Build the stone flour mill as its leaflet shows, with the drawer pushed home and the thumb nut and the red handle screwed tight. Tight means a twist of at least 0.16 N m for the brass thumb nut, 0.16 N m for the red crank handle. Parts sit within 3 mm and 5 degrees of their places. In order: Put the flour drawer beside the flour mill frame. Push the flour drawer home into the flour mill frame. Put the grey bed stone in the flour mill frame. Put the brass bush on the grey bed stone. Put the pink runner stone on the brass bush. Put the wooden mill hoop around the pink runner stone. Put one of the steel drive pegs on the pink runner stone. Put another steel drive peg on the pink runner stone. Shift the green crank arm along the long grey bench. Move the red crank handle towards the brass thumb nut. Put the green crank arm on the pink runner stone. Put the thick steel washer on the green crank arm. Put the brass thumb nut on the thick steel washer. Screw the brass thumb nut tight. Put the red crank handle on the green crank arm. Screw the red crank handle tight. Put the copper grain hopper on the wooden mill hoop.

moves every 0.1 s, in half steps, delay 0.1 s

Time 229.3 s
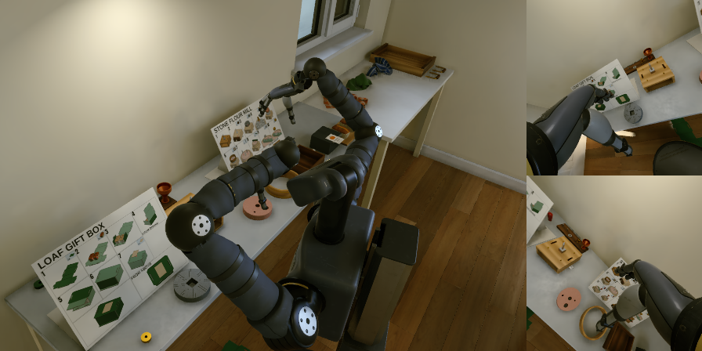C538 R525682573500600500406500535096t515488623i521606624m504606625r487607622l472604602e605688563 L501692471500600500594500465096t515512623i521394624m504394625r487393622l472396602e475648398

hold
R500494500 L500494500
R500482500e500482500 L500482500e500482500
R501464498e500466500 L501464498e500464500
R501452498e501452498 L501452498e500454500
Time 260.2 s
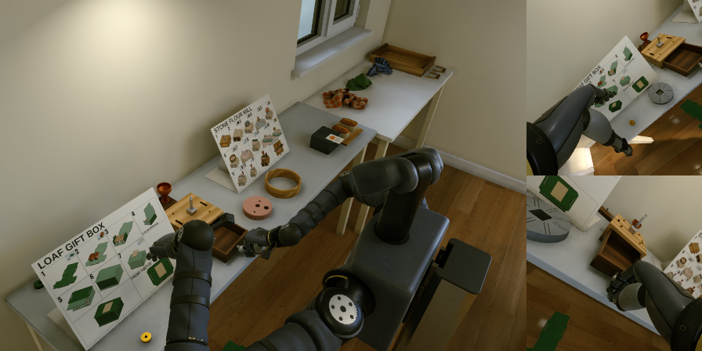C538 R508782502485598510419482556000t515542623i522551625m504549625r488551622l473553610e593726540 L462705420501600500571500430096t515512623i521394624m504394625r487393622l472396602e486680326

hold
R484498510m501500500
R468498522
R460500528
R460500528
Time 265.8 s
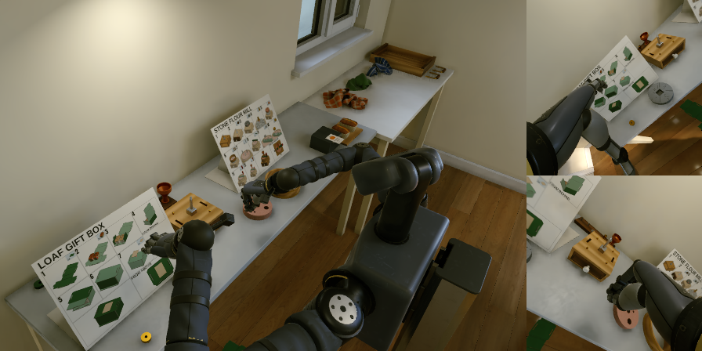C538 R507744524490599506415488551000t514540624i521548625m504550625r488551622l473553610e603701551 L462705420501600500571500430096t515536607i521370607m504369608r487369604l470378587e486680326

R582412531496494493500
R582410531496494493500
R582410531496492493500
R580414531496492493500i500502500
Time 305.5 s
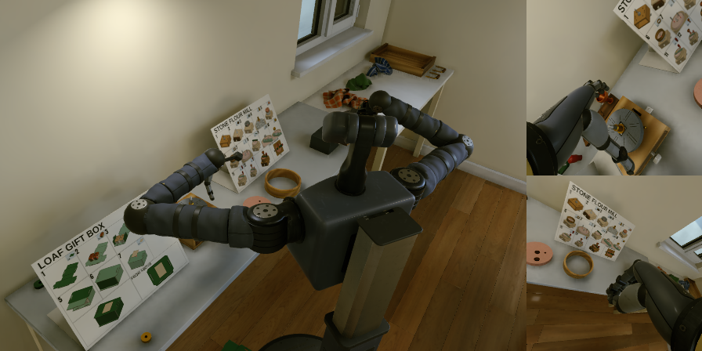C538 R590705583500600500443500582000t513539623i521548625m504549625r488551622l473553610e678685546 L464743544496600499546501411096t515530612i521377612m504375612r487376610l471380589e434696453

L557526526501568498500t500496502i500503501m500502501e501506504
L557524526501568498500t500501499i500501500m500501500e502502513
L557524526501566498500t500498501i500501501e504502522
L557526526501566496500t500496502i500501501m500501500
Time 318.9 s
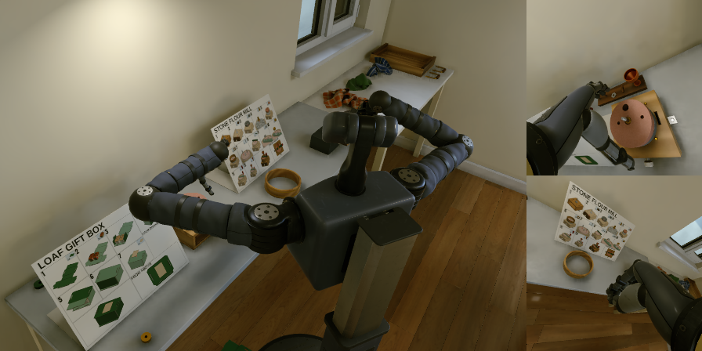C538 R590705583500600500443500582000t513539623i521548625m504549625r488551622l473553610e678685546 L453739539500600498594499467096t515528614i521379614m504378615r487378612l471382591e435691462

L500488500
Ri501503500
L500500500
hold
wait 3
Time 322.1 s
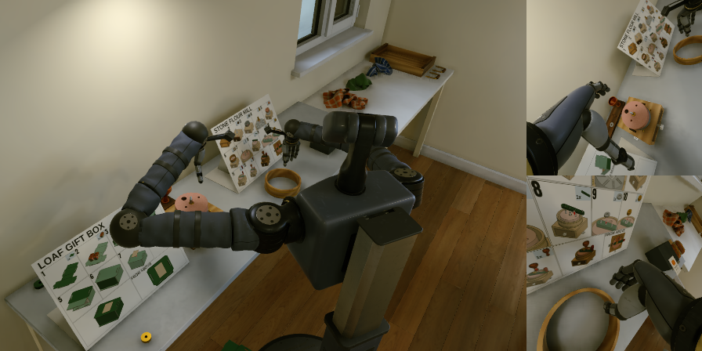C538 R543767627499599483509517598035t515522624i521572626m504572625r487573622l472575609e611707570 L461705522500600500526500403096t515528614i521379614m504378615r487378612l471382591e434683430

R500516500500502500500
R501532502
R501540502
R500538500
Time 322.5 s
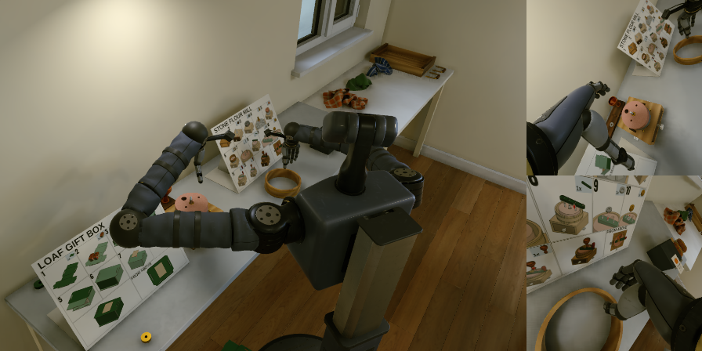C538 R543771627498598483510517598035t515522624i521572626m504572625r487573622l472575609e611709569 L461705522500600500526500403096t515528614i521379614m504378615r487378612l471382591e434683430

R501534498
R500524500
R502514501
R500504500
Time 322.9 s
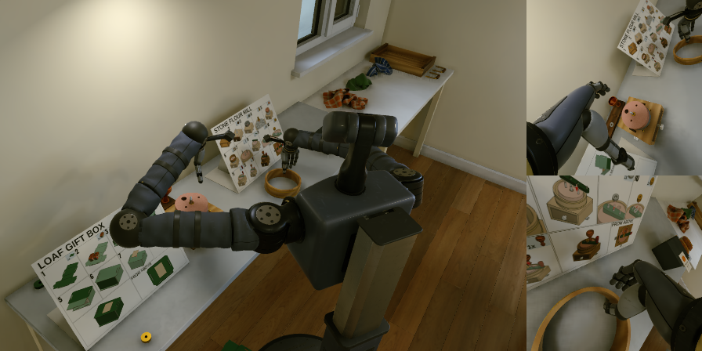C538 R543778627499598483510517598035t515522624i521572626m504572625r487573622l472575609e609713568 L461705522500600500526500403096t515528614i521379614m504378615r487378612l471382591e434683430

hold
Rt500504500i500495500m500496500r500495500l501495500
Rt500505500i500494500m500495500r500494500l501494500
Ri500494500r500494500l500494500
Rt500504500i500494500m500495500r500494500l500495500
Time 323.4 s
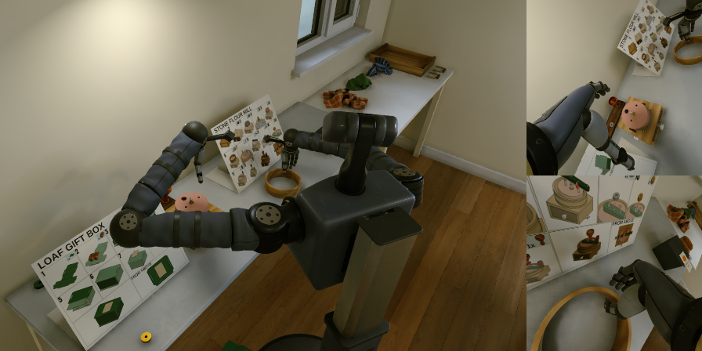C538 R543778627498598483510517598027t515525624i521567626m504568625r487568622l473570609e609712568 L461705522500600500526500403096t515528614i521379614m504378615r487378612l471382591e434683430

Rt500504500i500494500m500495500r500494500l500495500
Rt500504500i500494500m500495500r500494500l500495500
Rt500504500i500493499m500495500r500494500l500496500
Rt500504500i500494499m500495500r500494500l500496500
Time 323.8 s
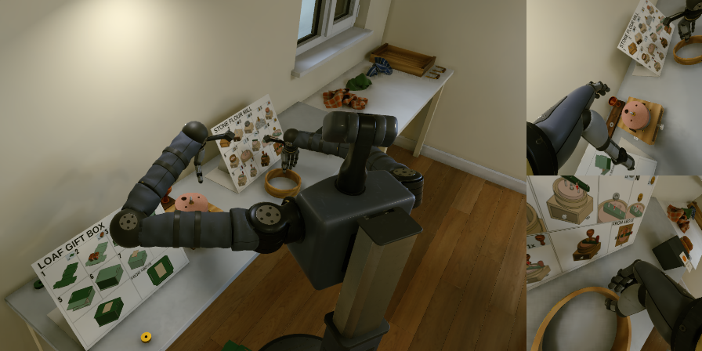C538 R543778627498598483510517598018t515529624i521561626m504563625r487562622l473564609e609712568 L461705522500600500526500403096t515528614i521379614m504378615r487378612l471382591e434683430

Rt500504500i500494500m500495500r500494500l500496500
Rt500504500i500496500m500495500r500494499l500496500
Rt500505500i500501500m500495500r500495499l500496500
Rt500505500m500495500l500495500
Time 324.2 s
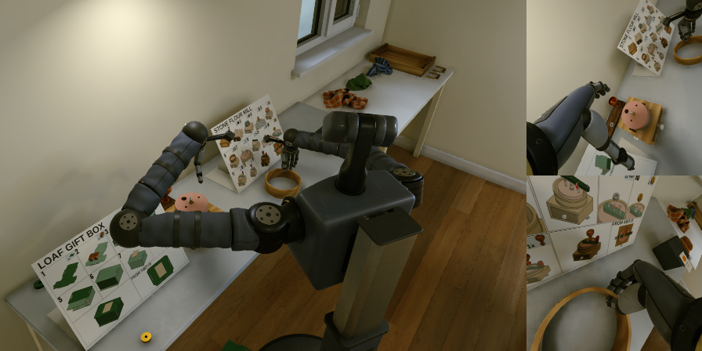C538 R543778627498599483510517598006t515534624i521554626m504556625r487553622l472559609e609712568 L461705522500600500526500403096t515528614i521379614m504378615r487378612l471382591e434683430

Rt500501500i500499500m500499500r500497500l500494500
Rt501513495i499491497m500497498r500497500l500494500
Rt503526488i498483494m501494496
Rt505535481i498480490m501490494
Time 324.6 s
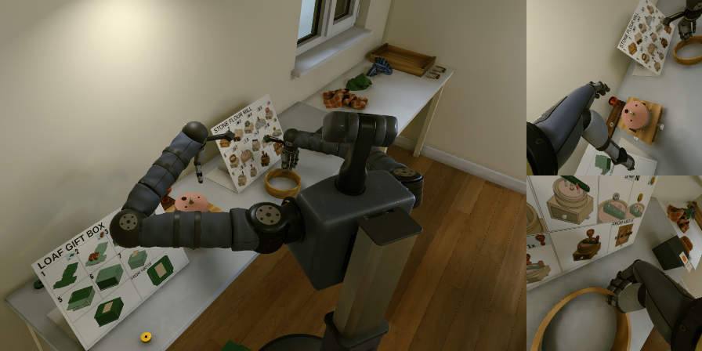C538 R543777627498599483510517598003t515536624i521554625m504554625r487550621l472553609e609712568 L461705522500600500526500403096t515528614i521379614m504378615r487378612l471382591e434683430

Rt505533482m501491495r501495498
Rt505533483i499479490m501490495l500499500
Rt503526488i498483493m500492497r501496498
Rt502523490i498485494m500493497r501497499
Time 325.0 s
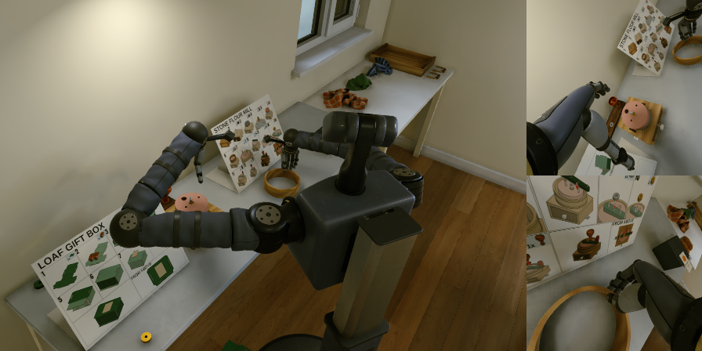C538 R543778627498599483510517598000t516539623i522553625m505553624r488548621l472551609e609713568 L461705522500600500526500403096t515528614i521379614m504378615r487378612l471382591e434683430

Rm500494497
R500498500i500484493r500499500
R500488500e501486504
R500472500
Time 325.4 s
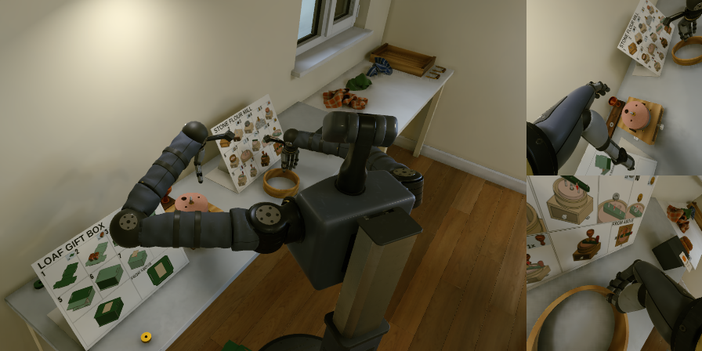C538 R543777627498599483510517598000t516538624i524553626m505552625r488548621l472550609e609712568 L461705522500600500526500403096t515528614i521379614m504378615r487378612l471382591e434683430

R502456501t501526488r500497499
R506442495t501525489i495486494
R515430486t502528487i495484493m500494497r501496498
R527424475t502532484i496482491m500493496
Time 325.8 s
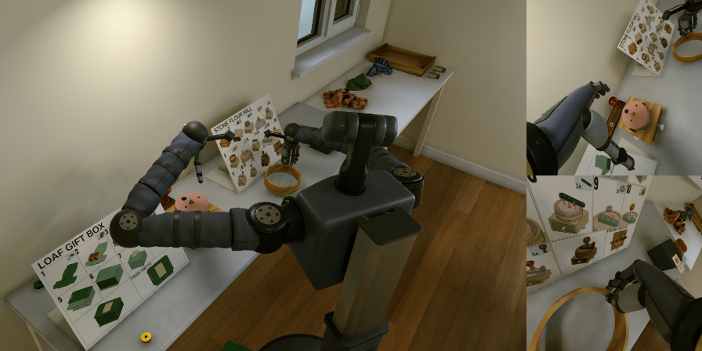C538 R543769627498599483510517598000t516537624i524553625m505552625r487548622l472550609e612708570 L461705522500600500526500403096t515528614i521379614m504378615r487378612l471382591e434683430

R543416463t503534482i498478489m500492496
R554410452498500501500e576460504
R558408447e575458500
R559408445e573458495
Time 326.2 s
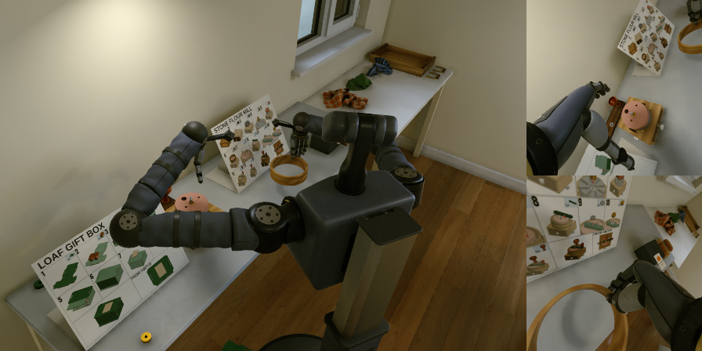C538 R553749618498599483510517598000t516538624i520553626m504551624r488546620l472550609e629699571 L461705522500600500526500403096t515528614i521379614m504378615r487378612l471382591e434683430

R558406447
R558406447
R558406447
R559408445
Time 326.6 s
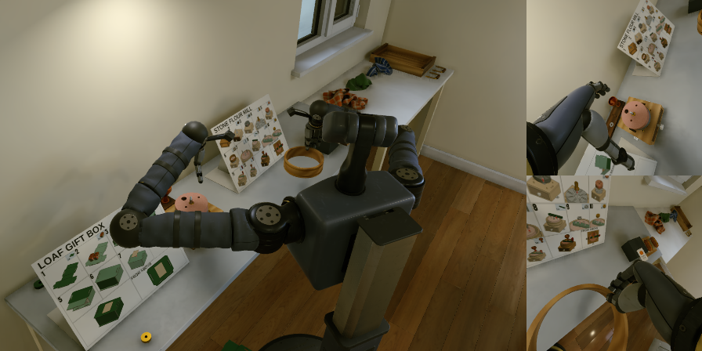C538 R563732608497599484510517598000t516538624i520553626m504551624r488546620l472550609e639693569 L461705522500600500526500403096t515528614i521379614m504378615r487378612l471382591e434683430

R558406447
R558406447e548448479
R558406447e552428472
R558408447e552424466
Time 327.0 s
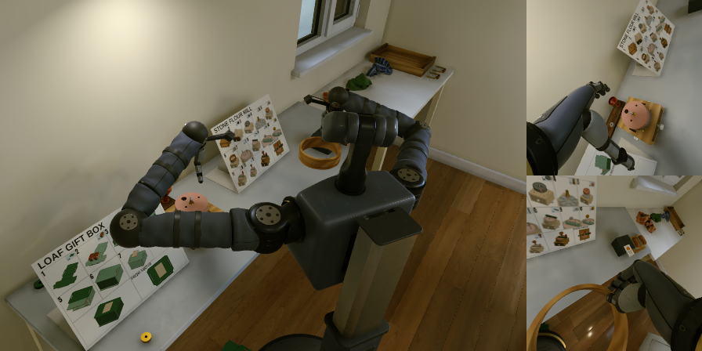C538 R576713596497599483510517598000t516538624i520553626m504551624r488546620l472550609e650685565 L461705522500600500526500403096t515528614i521379614m504378615r487378612l471382591e434683430

R553416451e547428462
R546426458e538444466
R535444469t502533482m501494497r500499500e527460473
R523462480e518474481
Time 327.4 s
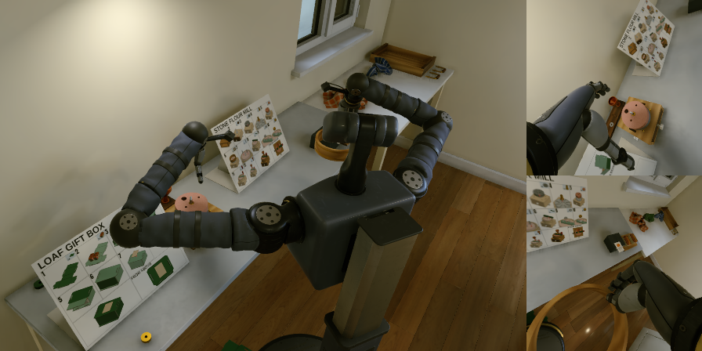C538 R588693585498599483510517598000t516538624i520553626m504551624r488546620l472550609e662669556 L461705522500600500526500403096t515528614i521379614m504378615r487378612l471382591e434683430

R511480491e510484488
hold
hold
hold
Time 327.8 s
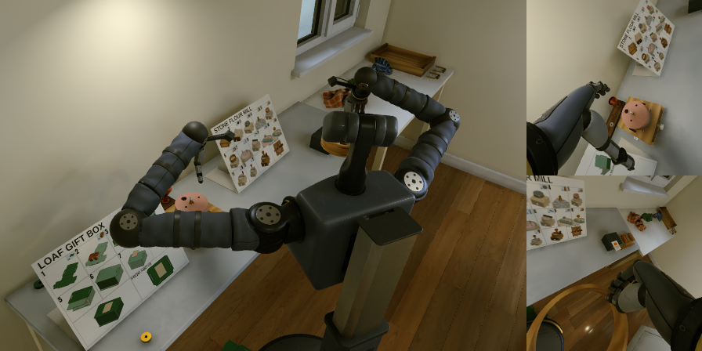C538 R590690583498598483510517598000t515538624i520553626m504552624r488546621l472550609e663667555 L461705522500600500526500403096t515528614i521379614m504378615r487378612l471382591e434683430

B500500503
B501500511
B503500522
R496500499t502533483i499477488r500499500 B505500534
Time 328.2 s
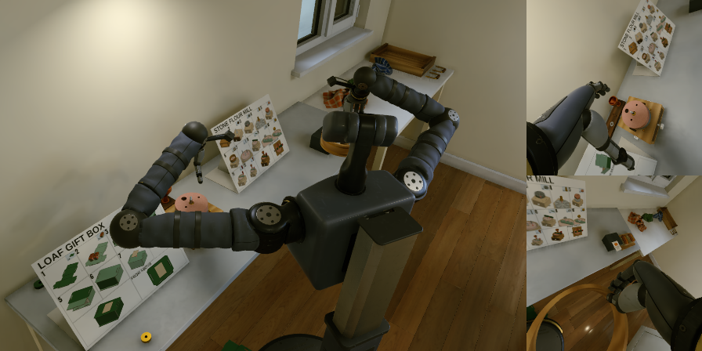C538 R589690583498598483509518598000t515538624i520553626m504552624r488546621l472550609e662667556 L460705521500600500527500404096t515528614i521379614m504378615r487378612l471382591e434683428

L496502499 B507500545
B508500555
R496498499i498478489r500500499 L497500497 B509500563
B509501570
